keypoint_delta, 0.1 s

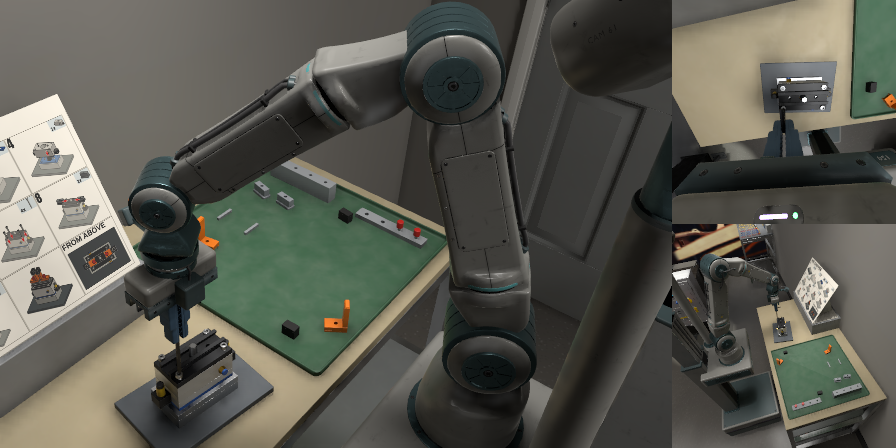R -156 721 666, 0 100 0, 65 0 76, 4. Base. Camera 922, 5 62 79, 100 -8 0

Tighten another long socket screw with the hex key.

R500500500512500499488500500 B500500500
